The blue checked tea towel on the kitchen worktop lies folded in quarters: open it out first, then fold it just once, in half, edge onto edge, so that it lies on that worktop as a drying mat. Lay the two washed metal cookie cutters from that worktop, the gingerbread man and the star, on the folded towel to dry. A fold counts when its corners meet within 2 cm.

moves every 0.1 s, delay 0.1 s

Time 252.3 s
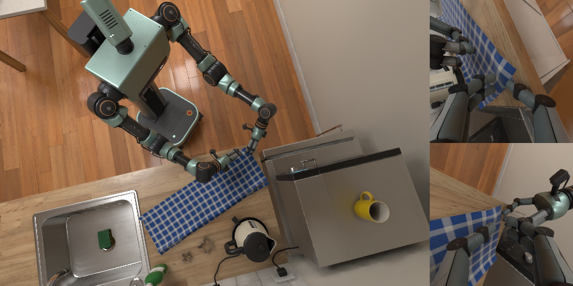C580 R533789283567563539545424547018t500482646i512517647m488517646e433788298 L551799292472568432527574562017t500517645i512483647m488483646e505765382

R508500489512514505500
R510499490512514505500
R510499490513514505500
R511499491513514505500
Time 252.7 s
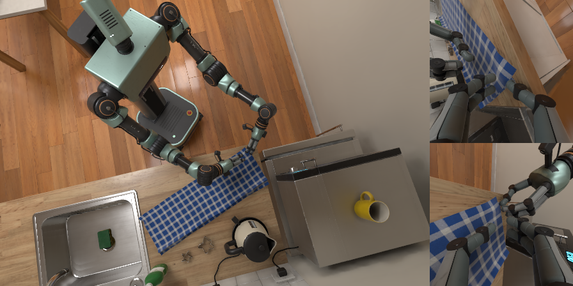C580 R536789278570562536558421522018t500482646i512517647m488517646e434786296 L551799292472568432527574562017t500517645i512483647m488483646e505765382

R511499490512514505500
R512499491512514505500
R511499493513514505500
R510499494512514505500
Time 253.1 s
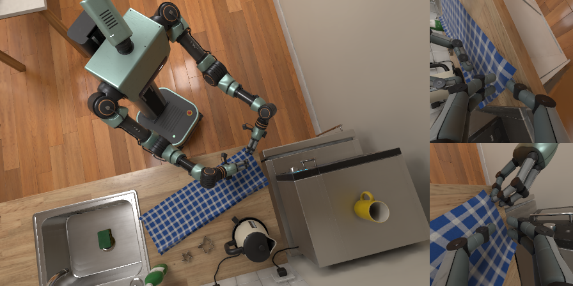C580 R541789274572561533565425495018t500482646i512517647m488517646e437784294 L551799292472568432527574562017t500517645i512483647m488483646e505765382

R510500494512514505500
R510501495513514505500
R511501496513514505500 Lt500506501
R511502497512514505500
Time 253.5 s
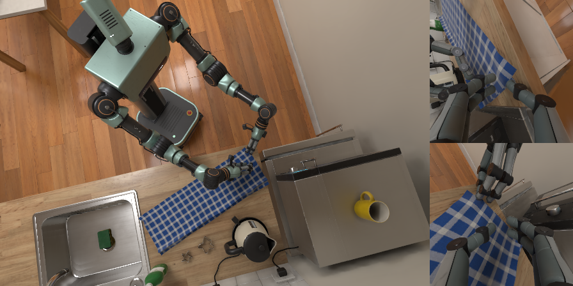C580 R546789271574560529567433468018t500482646i512517647m488517646e439781294 L551799292472568432527574562017t500517645i512483647m488483646e505765382

R512503498512515505500
R512503499512514505500
R511504500513514505500
R510504501513514505500 Lt500506502
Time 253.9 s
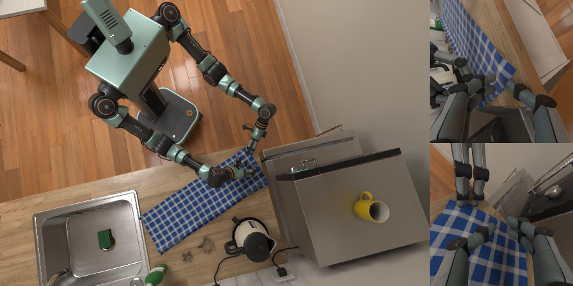C580 R551791270575561525562446443018t500482646i512517647m488517646e442779295 L551799292472568432526574562017t500517645i512483647m488483646e505765382

R510503503512514505500
R510503504512514505500
R510504505513514505500
R511504506513514505500
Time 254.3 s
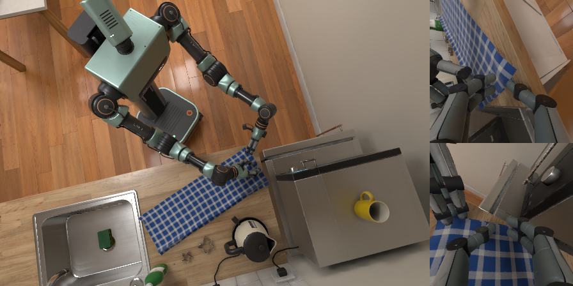C580 R556793270575563521552463423018t500482646i512517647m488517646e445777297 L551799292472568432527574562017t500517645i512483647m488483646e505765382

R510504506512514505500
R508504505512514505500
R506505505512514505500
R504505504512514505500 Lt500506503
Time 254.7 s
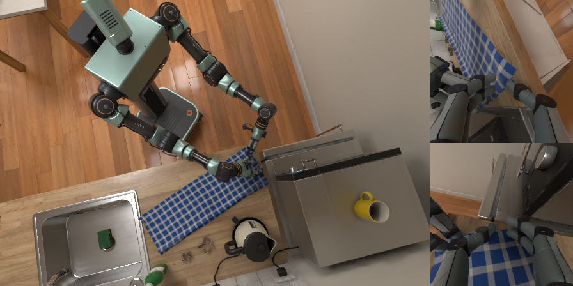C580 R560795272574565518537483409018t500482646i512517647m488517646e448775299 L551799292472568432526574562017t500517645i512483647m488483646e505765382

R502505502510511504500
R501504502508508503500
R500503502504505502500 Lm500499501
hold
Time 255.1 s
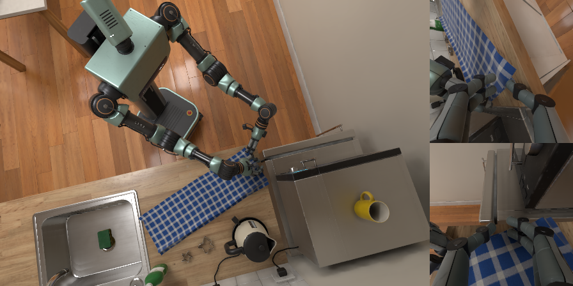C580 R561797273573567516522499403017t500482646i512517647m488517646e450774301 L551799292472568432526574562016t500517646i512483647m488485646e505765382

hold
R500499502500500500500 Lt500507501m500497501
Lm500496501
R500499501
R501500499 Lm500495502
R502500497
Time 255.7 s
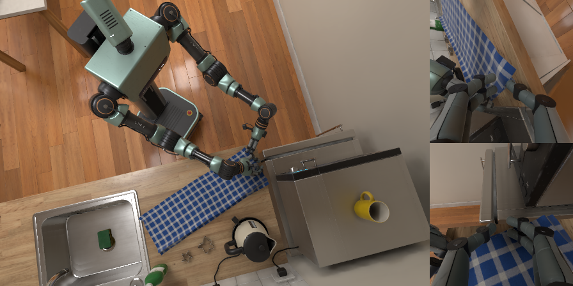C580 R562798273573567516521501402017t500483646i512517647m488517646e450774301 L551799292472568432526574562015t500517645i512483647m488486646e505765382

R502502497 Lm500495501
R501504498 Lm500498500
R500503499 Lm500501499
R500502499 Lm500502499
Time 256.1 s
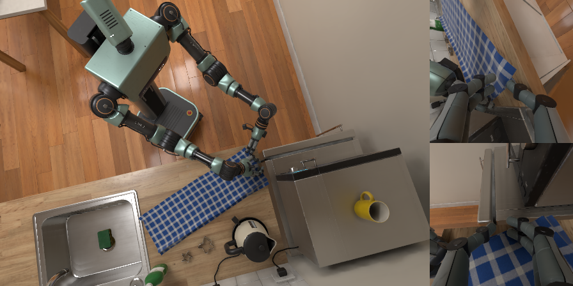C580 R563799272573567516521500402018t500482646i512517647m488517646e450772300 L551799292472568432526574562018t500517645i512483647m488481648e505765382

R500500498 Lm500502499
R501500496
R502500495 Lt500506502m500501500
R503500495m500501501
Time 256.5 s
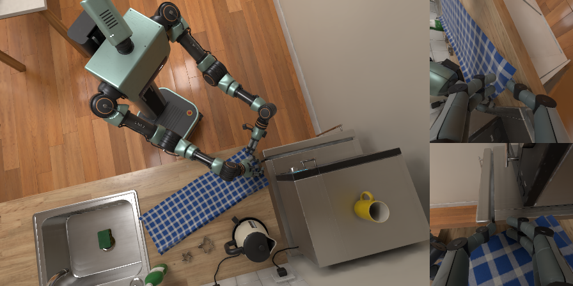C580 R563800271573567515520500402017t500482646i512517647m488516646e451771299 L551799292472568432527574562017t500517645i512483647m488483647e505765382

R503500495
R503500494
R503500494m500503502
R502500494m500504502
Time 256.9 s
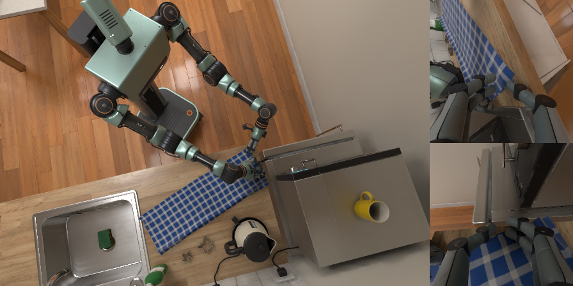C580 R565800269573567515520500402016t500482646i512517647m488514646e452768297 L551799292472568432527574562017t500517645i512483647m488483647e505765382

R502500494m500505502
R502500495
Rm500506502
Rm500506502
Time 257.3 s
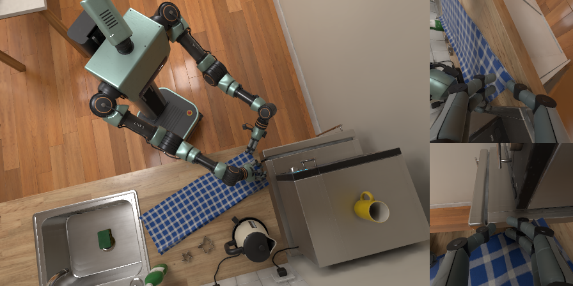C580 R566800266573567515520500402016t500482646i512517647m488514646e454764295 L551799292472568432527574562017t500517645i512483647m488483647e505765382

hold
Rm500506502 Lt500505502
R499500501m500506502
R499498501
R499495501m500506501
R498490501
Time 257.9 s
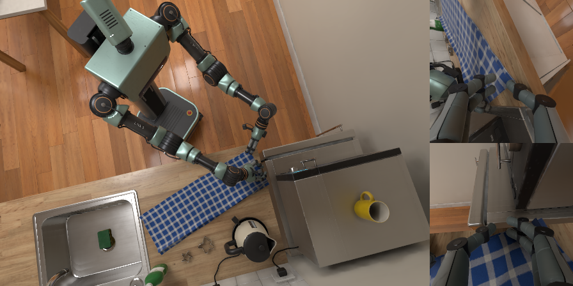C580 R566800266573567515520500402017t500482646i512517647m488517647e454763295 L551799292472568432527574562017t500517645i512483647m488483647e505765382

R497486500m500502500
R495484498m500497499 L498498501
R493483495m500496499 L499495502t500506502
R490483493 L500491503
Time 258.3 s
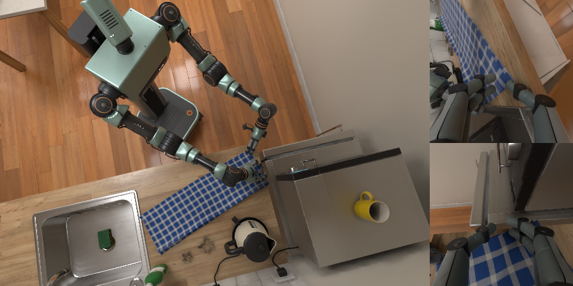C580 R565795265573567515520500402019t500482646i512517647m488520648e453764295 L551799292472568432526574562017t500518646i512483647m488483647e505765382

R486483492 L501488504
R484485491 L502485505t500499500
R483488491 L503486506t500496499
R485490492 L503488505
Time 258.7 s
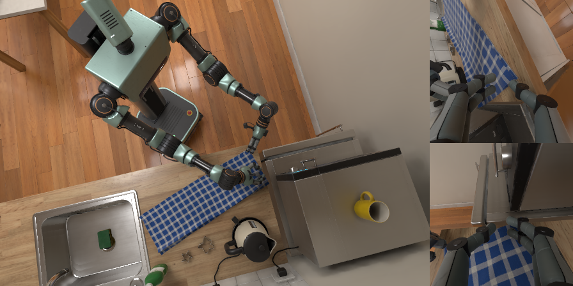C580 R561789261573567515520500402018t500482646i512517647m488517647e451766293 L552795293472568432526573563022t500522647i512483647m488483647e505765382

R488493494 L502492504t500497499
L500496503
R497498500 L499498502
hold
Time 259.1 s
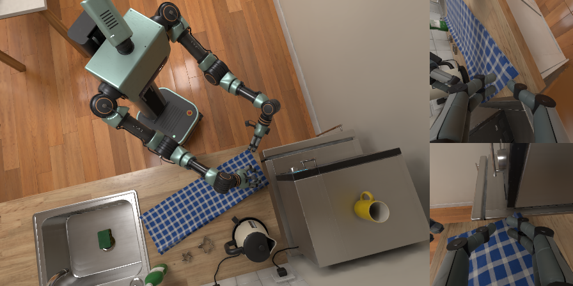C580 R556786258573567515520500402018t500482646i512517647m488517647e448768291 L553792295472568432526573562018t500518646i512483647m488483647e506764383

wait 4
R499499501 L498499501
hold
hold
hold
R490497492500503501500t500492500i500508500m500507500 L499497503
R481496482501507503500t500484500i500516500m500516500 L500496505
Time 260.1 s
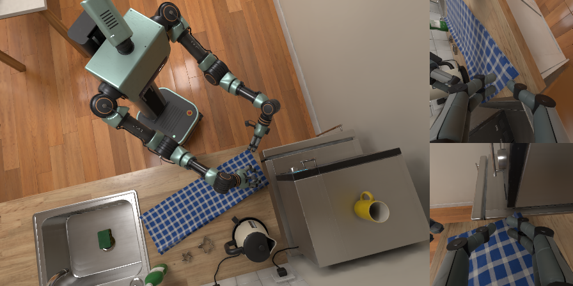C580 R556786258573567515520500402018t500482646i512517647m488517647e448768291 L553792295472568432526573562018t500518646i512483647m488483647e506764383

R475496476501509504500t500477500i500523500m500523500 L501493508
R474496475501510504500t500479500i500522500m500522500 L502490510
R473495474501510504500m500514499 L504487514
R472495473501511504500 L504485517
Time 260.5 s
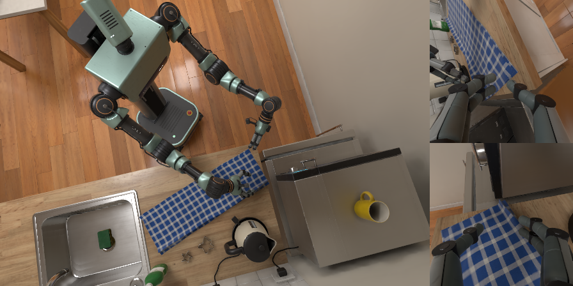C580 R546785247570571506507502400065t500458646i512540647m488541647e444770287 L554789298472568432526573563018t500518646i512483647m488483647e507765384

R471496472501511505500i500503499 L504483518
R470496471501511505500 L505483518
R470496470500511504500 L505484517
R470497470500512504500 L505485516
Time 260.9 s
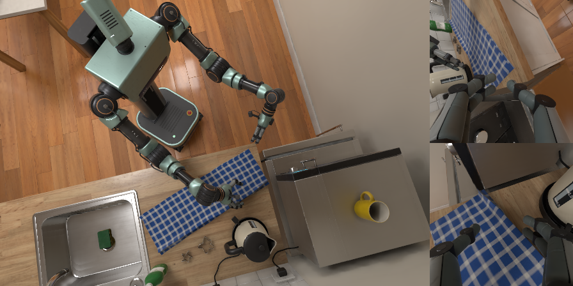C580 R534783235566575497491504401073t500454646i512545646m488545646e438772282 L556782305472568432526573563018t500518646i512483647m488483647e509766387

R470498469500512504500 L504486515
R471498468500512504500 L503488513
R472499467500512504500 L502491509
R473500466500513504500 L501494507
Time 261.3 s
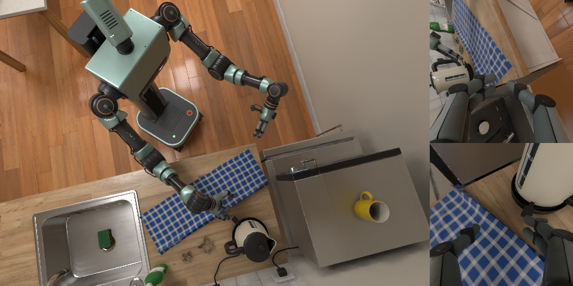C580 R522783221560579486473503404074t500454646i512545646m488545646e432772276 L558777310472568432526573563018t500518646i512483647m488483647e511765390

R474502466500513504500
R475502466500513504500
R476502467500513503500
R477502468499513503500
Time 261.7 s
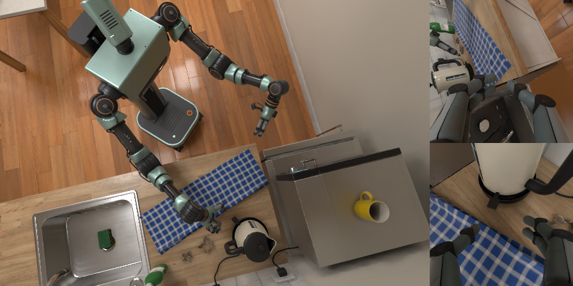C580 R511784206552582476456501410074t500454646i512545646m488545646e428769270 L558777311472568432526573563018t500518646i512483647m488483647e511765391

R477503469499512503500
R479503471499512503500
R480503472499512502500
R481503473499512502500
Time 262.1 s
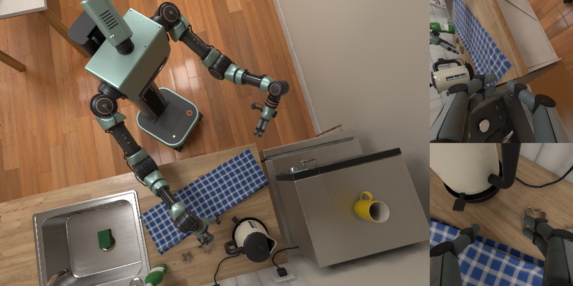C580 R502786192543584467440499420074t500454646i512545646m488545646e425765267 L558777311472568432526573563018t500518646i512483647m488483647e511765391

R482504475499511502500
R483503477499510502500
R485503481499510502500
R487501485499508501500
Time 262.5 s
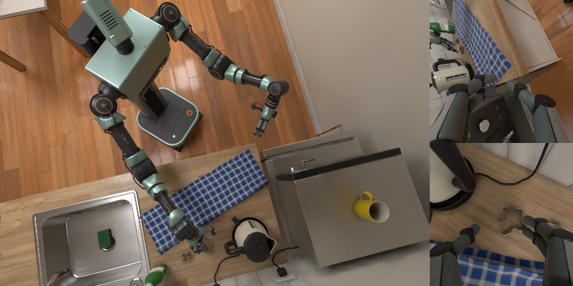C580 R495789181535585460429497430074t500454646i512545646m488545646e425761264 L558777311472568432526573563018t500518646i512483647m488483647e511765391

R492500492499505501500
hold
hold
hold
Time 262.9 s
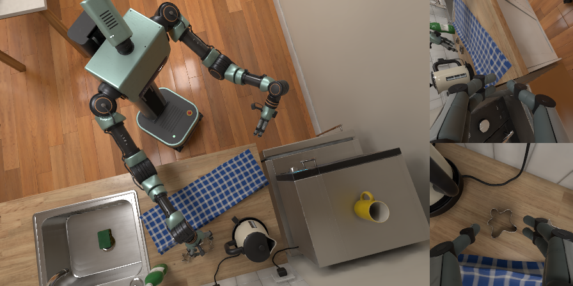C580 R492789177532585457425495435074t500454646i512545646m488545646e425758263 L558777311472568432526573563018t500518646i512483647m488483647e511765391

hold
hold
R499498503 L500499502
hold
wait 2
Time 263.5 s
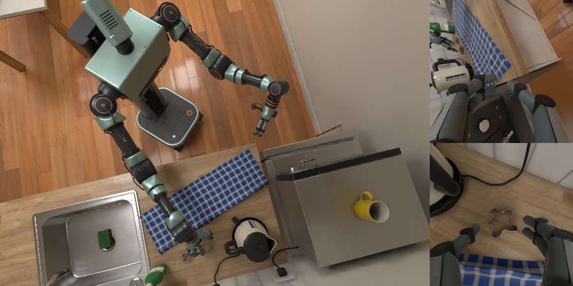C580 R492789178532585457425495435074t500454646i512545646m488545646e425759263 L558777311472568432526573563018t500518646i512483647m488483647e511765391

R503505496500501499500
R506511491499502499500
R508515490499502499500
R507516491499502499500
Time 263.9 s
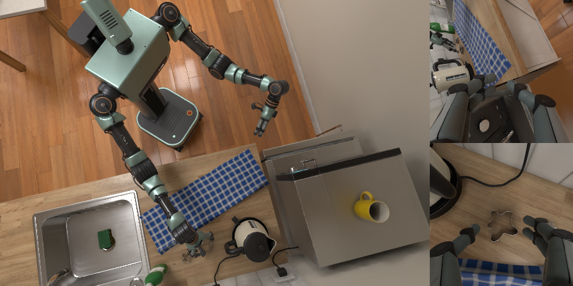C580 R493791175532584457424496436074t500454646i512545646m488545646e427756263 L558777311472568432526573563018t500518646i512483647m488483647e511765391

R504515494
R501512498
R500508501
R499506503
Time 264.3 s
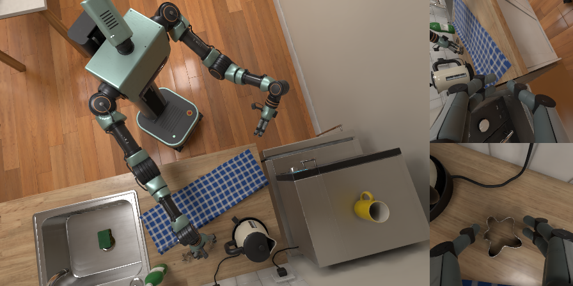C580 R496798172532584456423496437074t500454646i512545646m488545646e431750263 L559777311472568432526573563018t500518646i512483647m488483647e511765391

hold
hold
hold
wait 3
R498498503
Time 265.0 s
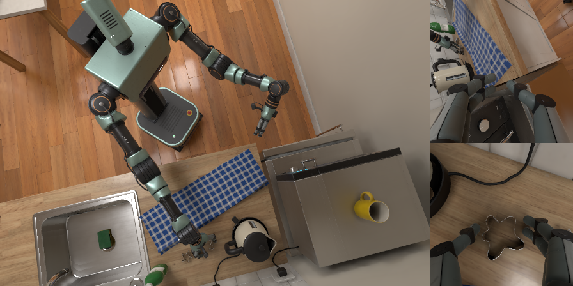C580 R496800172532584455423496437074t500454646i512545646m488545646e431750263 L558777311472568432526573563018t500518646i512483647m488483647e511765391

R497498503
hold
hold
hold
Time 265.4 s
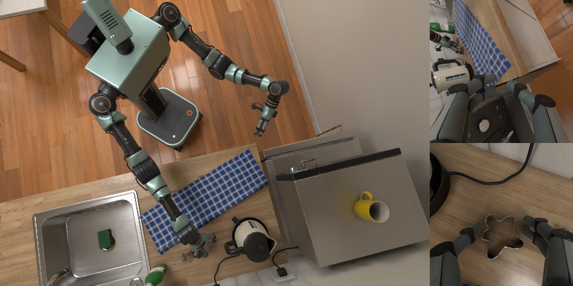C580 R496800172532584455423496437074t500454646i512545646m488545646e431751263 L558777311472568432526573563018t500518646i512483647m488483647e511765391

Rt500504499i500495500m500495500
hold
Rt500505500i500495500m500495500
Rt500505500i500495500m500495500
Rt500505500i500495500m500495500
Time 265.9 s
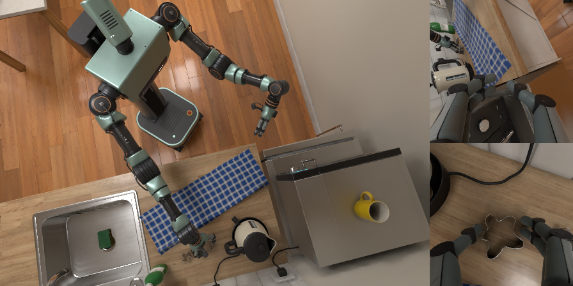C580 R496800172532584455423496437064t500459645i512540646m488540646e431751263 L558777311472568432526573563018t500518646i512483647m488483647e511765391

Rt500505500i500495500m500495500
Rt500505500i500495500m500495500
Rt500505500i500495500m500495500
Rt500505500i500495500m500495500
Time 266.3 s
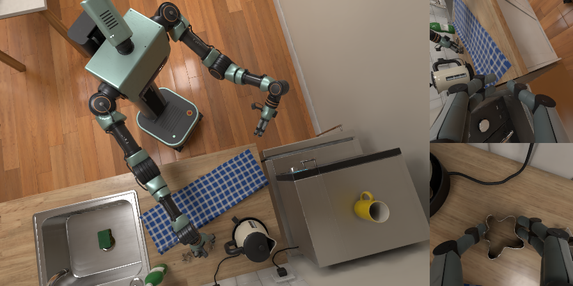C580 R496800172532584455423496437053t500465645i512535646m488535646e431751263 L558777311472568432526573563018t500518646i512483647m488483647e511765391

Rt500505500i500495500m500495500
Rt500505500i500495500m500495500
Rt500500501i500500501m500500501
Rt500504499i500497499m500497499
Rt500509498i500494499m500494499
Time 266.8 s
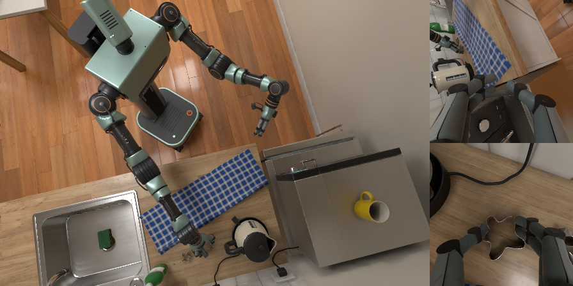C580 R496800172532584455423496437047t500468646i512531647m488532647e431751263 L558777311472568432526573563018t500518646i512483647m488483647e511765391

Rt500512497i500491498m500492498
Rm500492498
Rt500511497i500492499m500490498
Rm500489498
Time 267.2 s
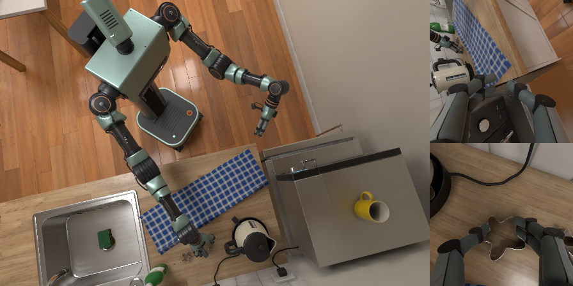C580 R496800172532584455423496437041t500471645i512528646m488531646e431751263 L558777311472568432526573562018t500518646i512483647m488483647e511765391

hold
hold
R498490503
R498480505
R497470510
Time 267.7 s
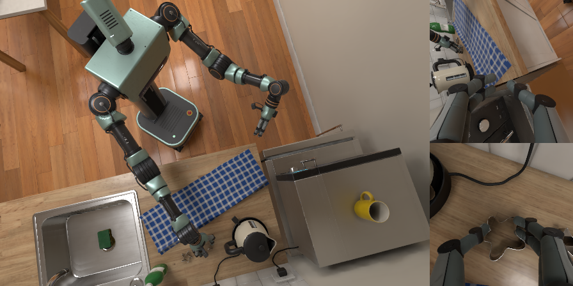C580 R496799172532584455423496437041t500472645i512528646m488530647e431751263 L558777311472568432526573563018t500518646i512483647m488483647e511765391

R495468518
R494474527
R493483535
R492492540
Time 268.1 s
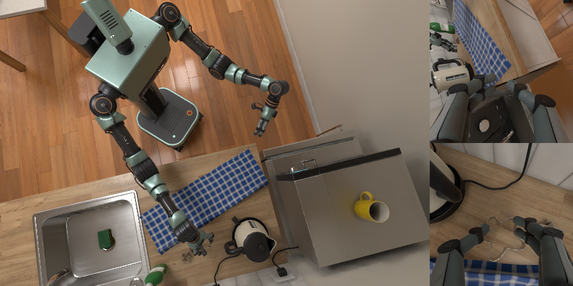C580 R495788178532583455422496437040t500472645i512528647m488530647e427759264 L558777311472568432526573563018t500518646i512483647m488483647e511765391

R492496544
R492498547
R492498547
R491501546
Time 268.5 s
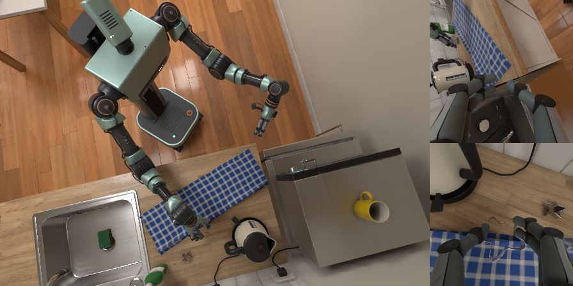C580 R491786196532583455422495437040t500472645i512528647m488530647e419773269 L558777311472568432526573563018t500518646i512483647m488483647e511765391

R491506545
R492512543
R493517536
R494519529
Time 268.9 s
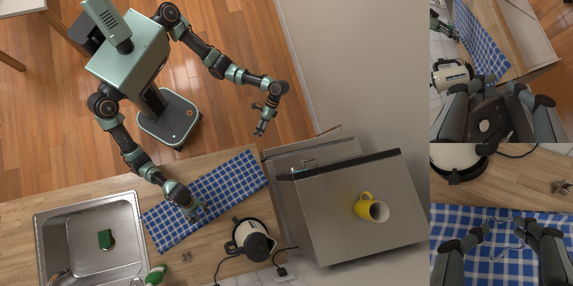C580 R488788214532583455422495437040t500472645i512528647m488530647e413784275 L558777311472568432526573562018t500518646i512483647m488483647e512765391

R495517520
R497511512
R498505506
hold
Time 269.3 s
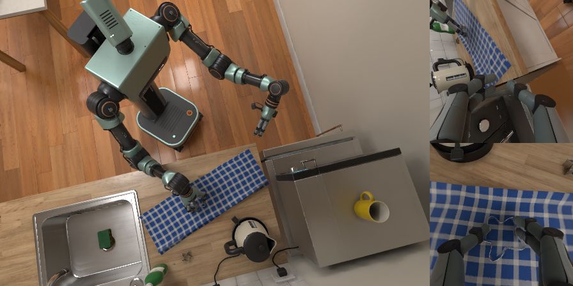C580 R486795223532584455422496437040t500472645i512528647m488530647e409790281 L558777311472568432526573562018t500518646i512483647m488483647e512765391

hold
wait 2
R500498500
R500499499
R500499499
